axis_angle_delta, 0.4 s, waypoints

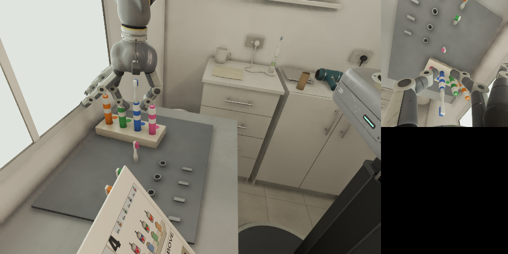R 655 -57 205, 5 2 -100, 93 36 5, 26, tips 0 -26 176, 30 124 158, 0 24 178, -30 124 157. Base. Camera 429 451 523, 9 -81 -58, -98 -18 10

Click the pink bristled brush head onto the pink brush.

position: -1.0 3.2 -8.5; rotation: 0.00 -0.01 -1.00 22.4; gripper: 2.6; thumb: 0.0 0.1 0.0; index: 0.0 0.1 -0.1; middle: 0.0 0.0 0.0; ring: 0.0 0.0 0.1
base: 0.0 0.0 0.0
